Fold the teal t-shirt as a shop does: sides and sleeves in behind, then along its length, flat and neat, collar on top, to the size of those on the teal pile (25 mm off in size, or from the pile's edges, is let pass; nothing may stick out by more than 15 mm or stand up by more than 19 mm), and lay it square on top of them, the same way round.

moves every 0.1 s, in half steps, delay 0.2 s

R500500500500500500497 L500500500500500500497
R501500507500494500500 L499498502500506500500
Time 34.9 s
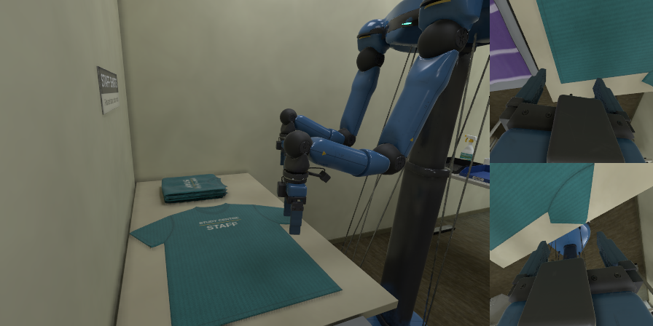C515 R550583533500600500501500600094e624549553 L538591417500600500501500600094e613546441

R503500519500484500494 L501498503500516500494
R506500527500476500500 L500498504500524500500
R504500530500474500491 L501496507500526500497
R504500530500472500500 L501496507500528500500
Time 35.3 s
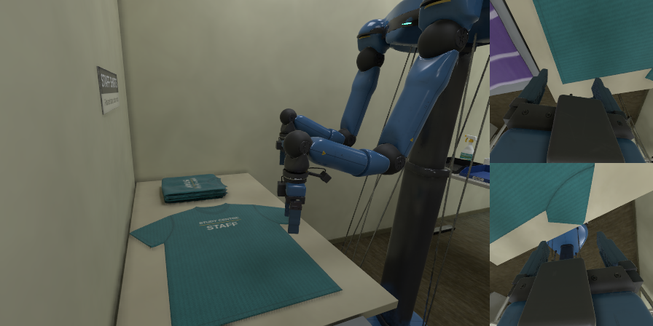C515 R551583536500600500492500600088e624549553 L538591417500600500509500600088e613546441

R506502531500470500496 L502496505500530500496
R508504532500470500500 L502496505500530500500
R509502534500468500497 L502496505500532500497
R507502538502468501500 L502496505500532500500
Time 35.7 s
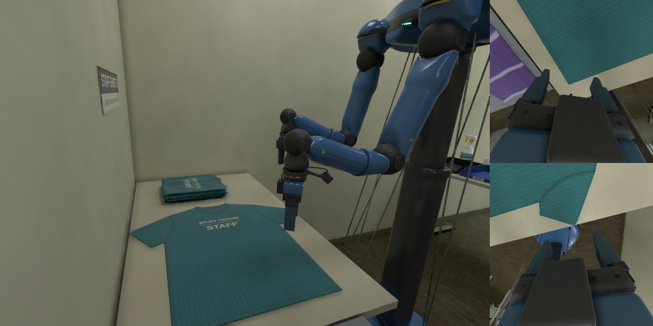C515 R552583543500600500470500595081e627550555 L538590419500600500531500595081e613546441

R507504538502468501496 L501496507500534500496
R507502538500466500500 L499496506500534500500
R507502538500464500496 L499496506500534500496
R507502540500464500500 L501496507500536500500
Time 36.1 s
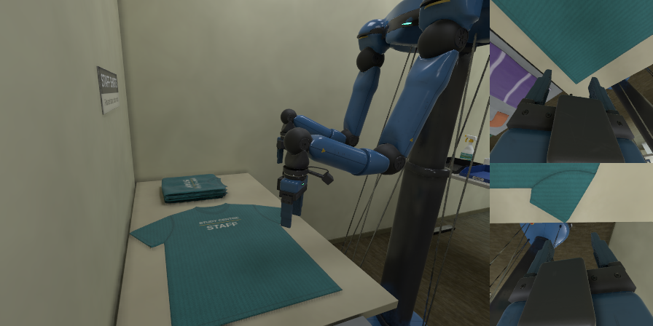C515 R554584551500600500447500585074e629550557 L538589420500600500554500584074e613546442

R507500540500466500496 L503496508500536500496
R507500540503466499500 L504496506500534500500
R507502538503464499496 L502496505500534500496
R507502538500464500500 L501496507500534500500
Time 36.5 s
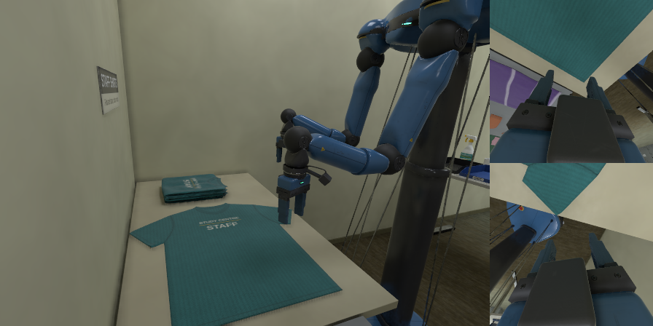C515 R555585560500600499426500567066e631551558 L538588422500600500575500566066e614547442

R506502537500466500497 L501496507500534500497
R504502537500468500500 L502496505500534500500
R504502537500468500497 L502496505500532500497
R504502537502468501500 L501498507500532500500
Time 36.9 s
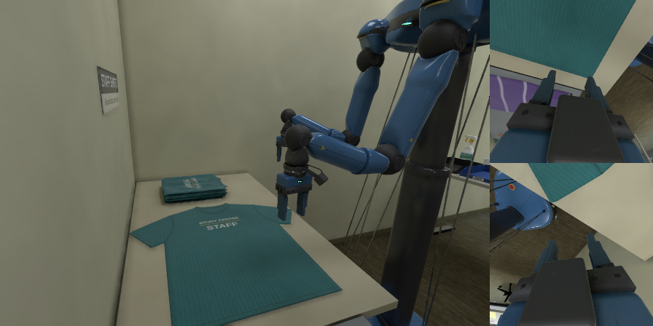C515 R556585568500600500411501545059e632551559 L539587423500600500590500544059e614547443

R505502535502468501497 L499498506500532500497
R506502531500470500500 L499496506500528500500
R507502529500472500497 L500496504500526500497
R505502528500474500500 L501496503500526500500
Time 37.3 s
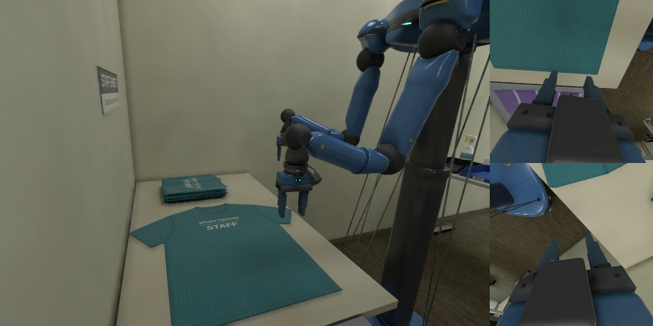C515 R557586576500600500402500521053e632551560 L539587424500600500598500520053e614547443

R503502528502476501500 L500496504500524500500
R503500519502484501500 L500498504500518500500
R503500508500494500500
hold
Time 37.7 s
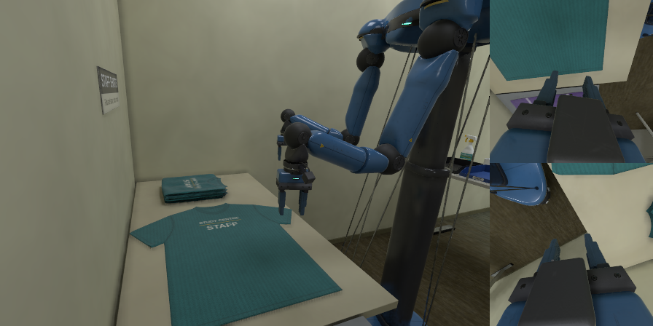C515 R558586582500600500400500502050e632551561 L539586426500600500600500501050e614547444

hold
hold
B502499502
B506497509
L500500500 B513494517
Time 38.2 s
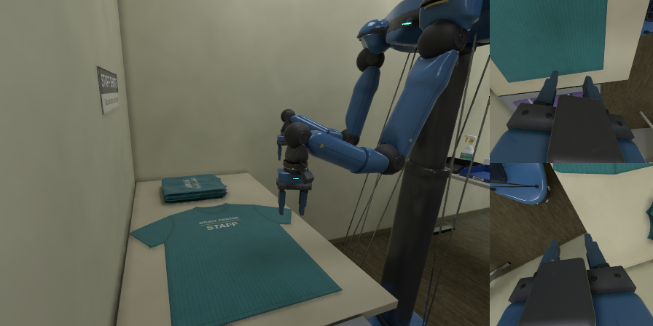C515 R559586583500600500400500501050e632551561 L539586426500600500600500499050e614547444

R496500500 B519492524
B525490531
B529488537
B532487541
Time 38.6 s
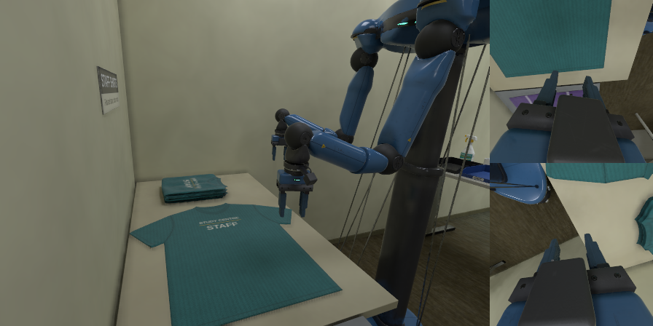C515 R548586579500600500400500495050e624551562 L538586421500600500600500506050e612547444

B533487543
B533487544
B533487544
B531487541
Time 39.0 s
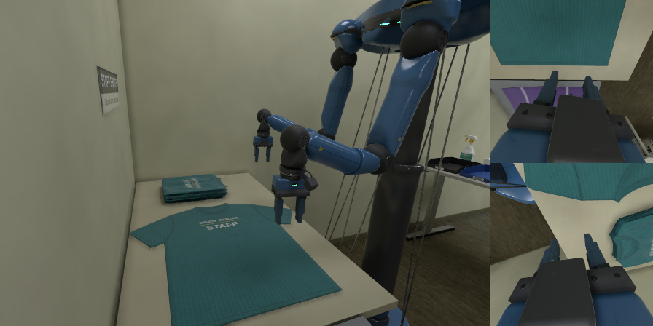C515 R524586570500600500402500482050e603551562 L534586411500600500598500518050e606547443

B528488536
B523490530
B518493524
B512495516
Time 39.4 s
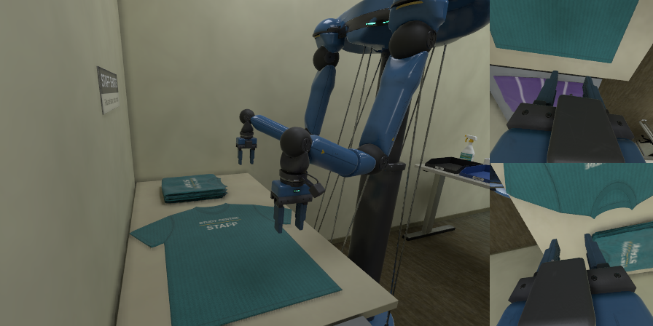C515 R503586557500600500404500470050e582551560 L533586402500600500595500530050e600547442

B506497508
hold
hold
hold
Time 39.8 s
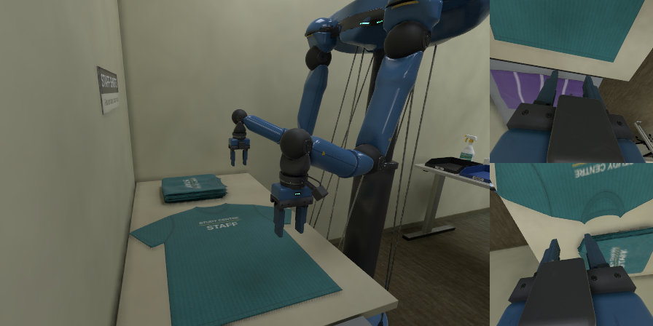C515 R497586553500600500406500466050e574551558 L533587398500600500594500534050e598547442

hold
hold
hold
R500500500
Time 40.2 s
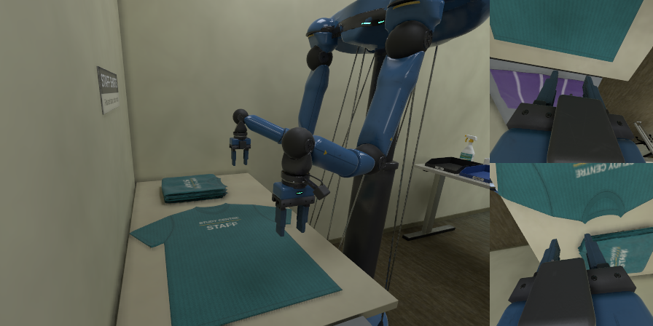C515 R498586553500600500406500467050e574551558 L533586399500600500594500534050e598547442

hold
L502498501
hold
R485494495 L488496497
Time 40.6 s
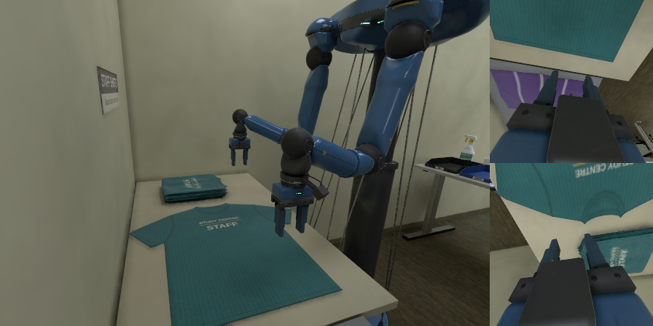C515 R497586553500600500406500467050e574551558 L533586399500600500594500534050e598547442

R464488489 L474490491
R447486481 L462486488
R437484479 L456482485
R432480477 L451478483
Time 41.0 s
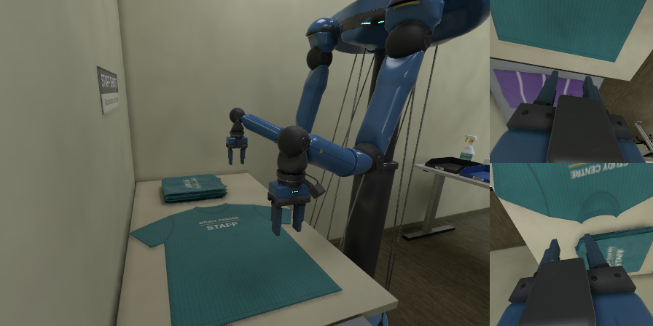C515 R492584551500600500406500466050e570550557 L530585397500600500594500534050e595546440

R428476475 L449474482
R424476474 L445472481
R421478472 L443472480
R417474470 L443472480
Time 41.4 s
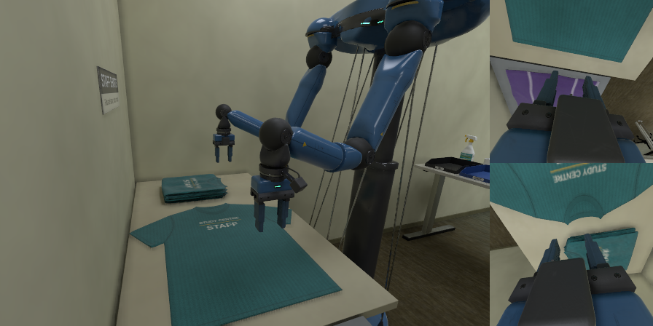C515 R476580546500600500406500466050e554546555 L518580393500600500594500534050e586541435

R417470470 L443474482
R421470472 L441474481
R422474473 L443474480
R429476473 L450474480
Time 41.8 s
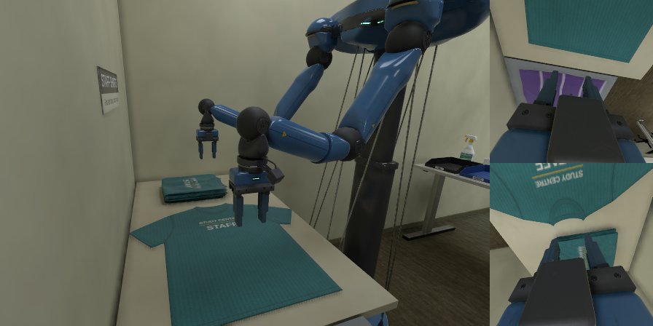C515 R458574539501600500406501467050e536537551 L505574389500600500594500534050e574533429

R437476475 L453476482
R444478478 L457478484
R451482483 L464482489
R468490488 L476488494
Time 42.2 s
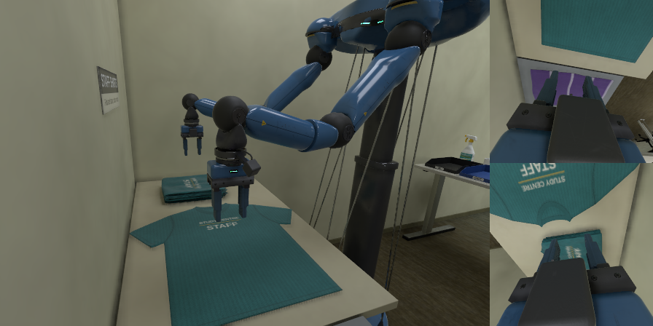C515 R442569534501600500406501466050e521525548 L494569385500600500594500534050e563523424

R489496495
hold
hold
hold
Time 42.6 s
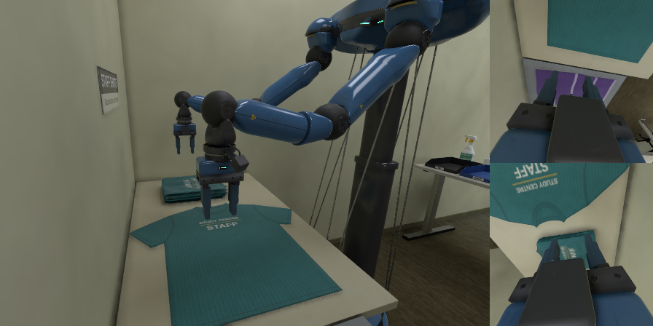C515 R437568531500600500406500467050e515517546 L489567383500600500594500534050e559517422

hold
L500502500
R500506500e500506500 L500506500e500506500
R500516500e500516500 L500516500e500516500
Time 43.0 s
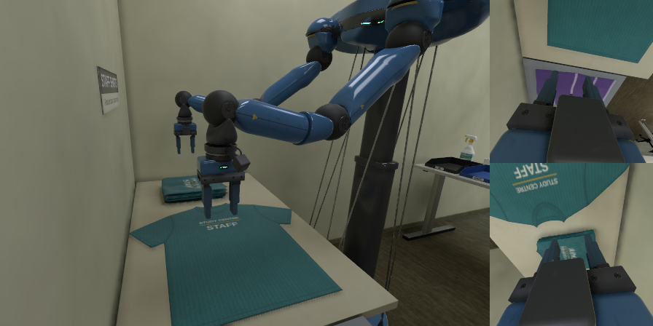C515 R437567531500600500406500467050e515518546 L490567384500600500594500534050e559517422

R502526501e500526500 L500526500e500526500
R500532500e500534500 L500532500e500534500
R500542500e500540500 L500540500e500540500
R500550500e500542500 L500550500e500542500
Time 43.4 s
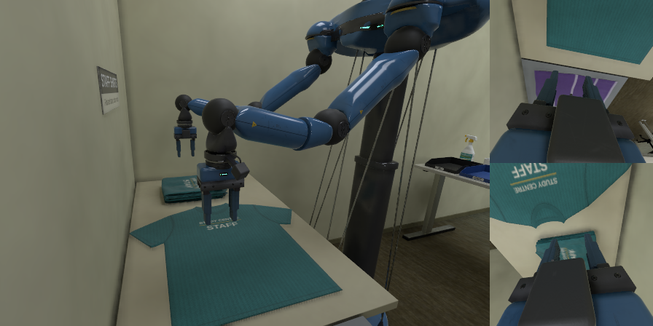C515 R437572532500600500406500467050e515521546 L489572383500600500594500534050e559520422

R500548500e500540500 L500548500e500542500
R502540501e500540500 L502540501e500540500
R502536501e500538500 L502536501e500540500
R502538501e500538500 L502538501e500538500
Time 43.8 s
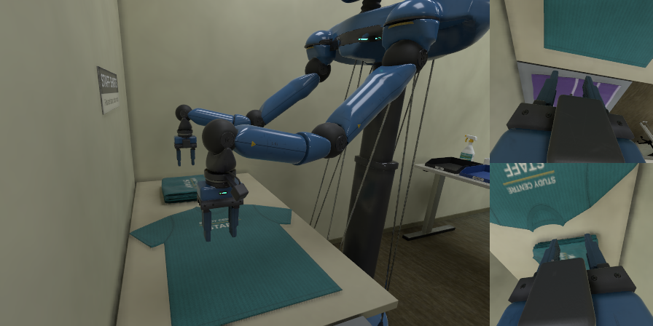C515 R437583531500600500406500467050e515530546 L489582383500600500594500534050e559529422

R500538500e500538500 L500538500e500538500
R500538500e500540500 L500538500e500540500
R500536500e500540500 L500536500e500540500
R500538500e500540500 L500538500e500540500
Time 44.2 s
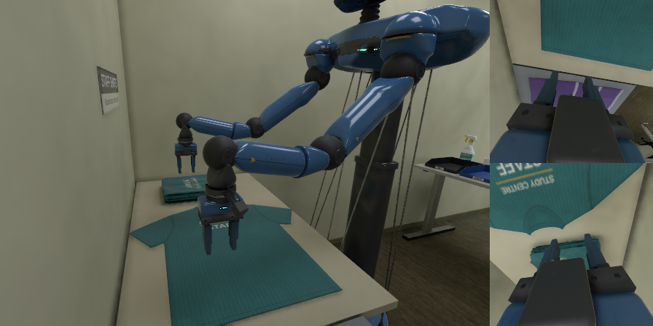C515 R437591532500600500406500467050e515539546 L490591383500600500594500534050e559538422

R502538501e500540500 L500538500e500540500
R502540501e500540500 L502540501e500540500
R500538500e500538500 L502536501e500540500
R500538500e500538500 L500538500e500540500
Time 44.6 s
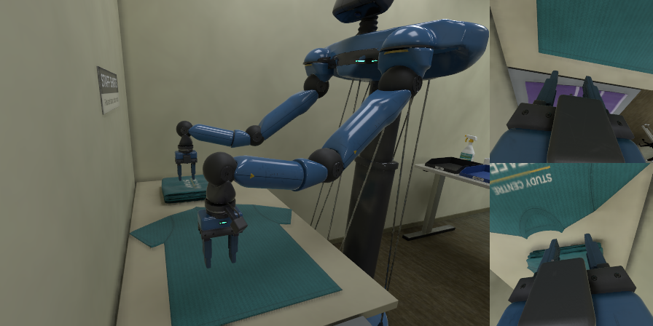C515 R437600532500600500406500467050e515548546 L489600383500600500594500534050e559547422

R500538500e500540500 L500540500e500540500
R502538501e500540500 L500538500e500540500
R502538501e500540500 L500538500e500540500
R500540500e500540500 L502540501e500540500
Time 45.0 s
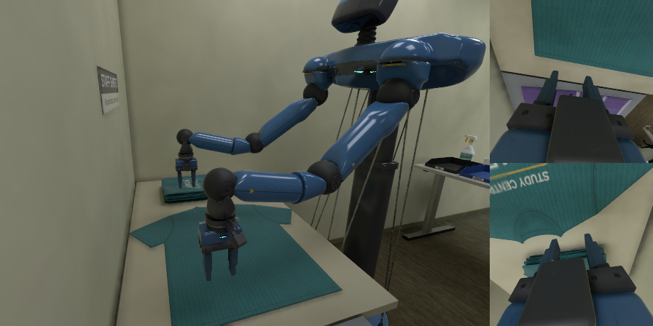C515 R437609532500600500406500467050e515557546 L489609383500600500594500534050e559556422

R500538500e500538500 L502538501e500540500
R500538500e500538500 L500538500e500538500
R500538500e500538500 L500538500e500538500
R502532501e500538500 L500532500e500538500
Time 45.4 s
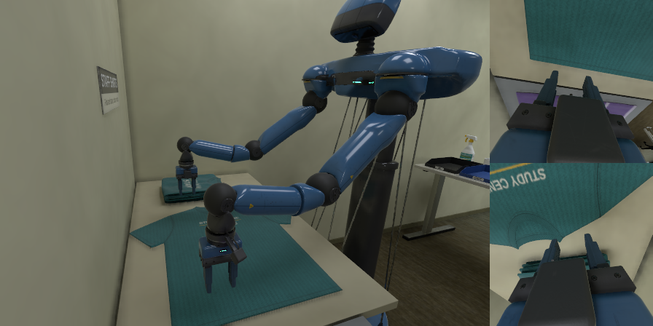C515 R437618532500600500406500467050e515565546 L490617383500600500594500534050e559565422

R502524501e498538499 L500524500e499538497
R500514500e498526499 L500514500e499526497
R500504500
hold
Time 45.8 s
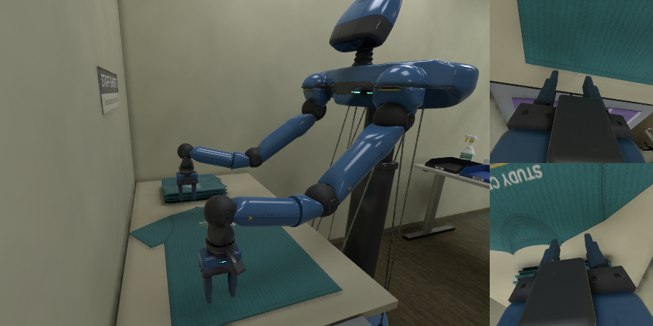C515 R437625532500600500406500467050e515574546 L489624383500600500594500534050e559573422

hold
hold
hold
R497516501 L501518498
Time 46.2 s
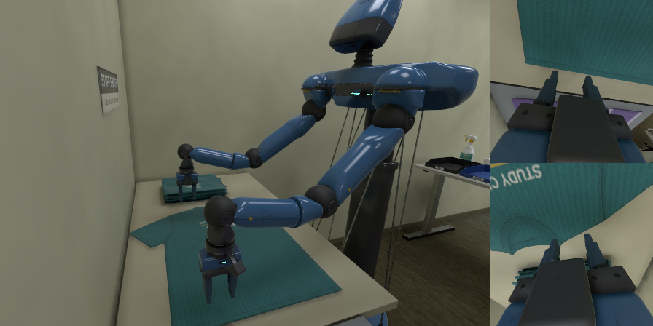C515 R437625532500600500406500467050e515575546 L489624383500600500594500534050e559575422

R495532502 L499534497
R492538503 L497540497
R489540504 L497540497502502501500
R491538505 L497538497
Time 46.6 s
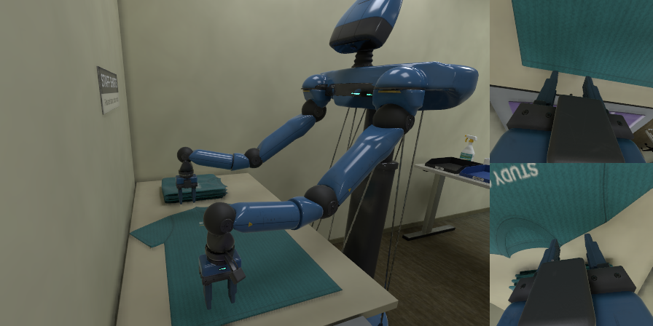C515 R436630532500600500406500466050e515575546 L489629383500600500594500534050e559575422

R494534504 L497534497
R497526501 L499526497
R500518500 L501518498
R500512500 L500512500
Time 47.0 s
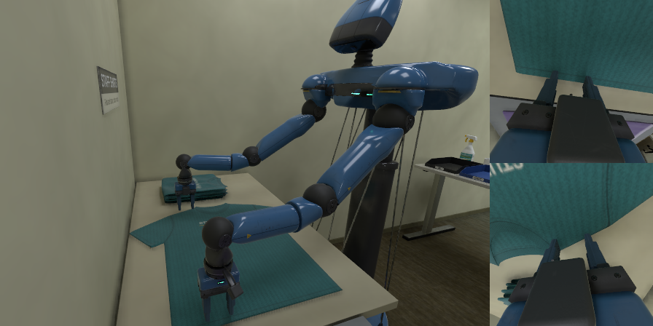C515 R434638533500600500406500467050e513573546 L489638382500600501594500533050e558573421

R500508500 L502510501
R500504500
R502502501 L502502501
R502502501
